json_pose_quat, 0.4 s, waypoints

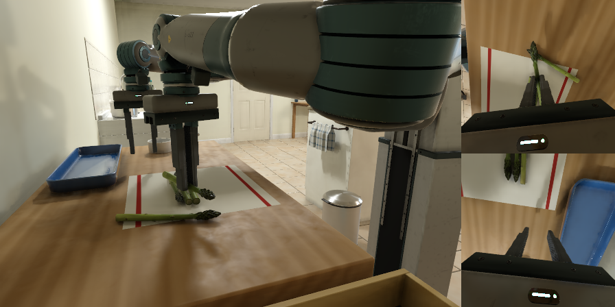R 711 -56 60, 0 0 -100, 98 20 0, 50. L 573 239 55, 0 0 -100, 84 55 0, 11. Base. Camera 539 742 235, -10 -96 -24, -99 11 -2
{"right": {"position": [0.711, -0.056, 0.060], "rotation": [0.002, -0.633, -0.774, -0.002], "gripper": 0.050}, "left": {"position": [0.573, 0.239, 0.055], "rotation": [0.001, -0.475, -0.880, -0.001], "gripper": 0.011}, "base": [0.000, 0.000, 0.000]}

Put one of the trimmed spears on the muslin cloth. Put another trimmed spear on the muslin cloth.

{"left": {"position": [0.578, 0.182, 0.054], "rotation": [0.002, -0.586, -0.810, 0.000], "gripper": 0.008}}
